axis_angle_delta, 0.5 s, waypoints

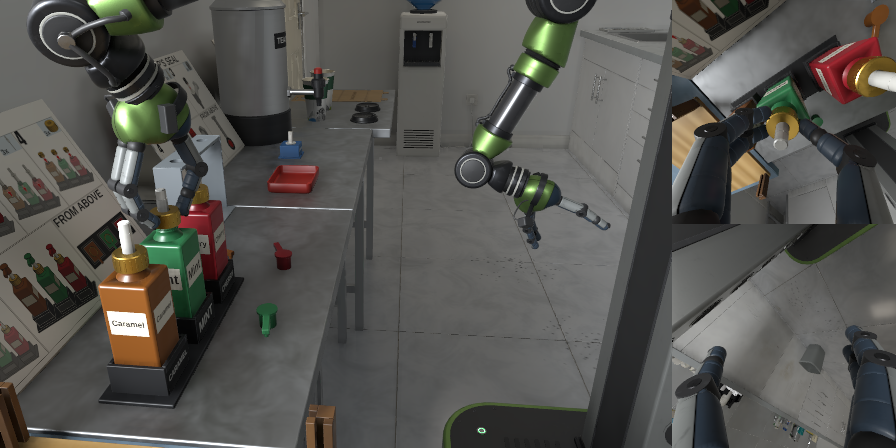R 17 -205 734, -65 -15 -75, 69 -52 -50, 126, tips 0 -75 146, 12 74 147, -12 74 147. L 640 271 959, 1 3 -100, -60 -80 -3, 29, tips 0 24 145, 12 -22 147, -12 -22 146. Base. Camera 348 871 1217, 12 -91 -41, -99 -12 -2

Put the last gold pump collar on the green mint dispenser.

right position: 0.0 0.0 0.0; index: 0.0 0.0 0.0; middle: 0.0 0.0 0.0
left position: 0.0 0.0 -0.1; rotation: 0.84 0.35 0.42 0.3; gripper: 3.7; thumb: 0.0 0.4 0.0; index: 0.0 -0.4 0.0; middle: 0.0 -0.4 0.0
base: 0.0 0.0 0.0
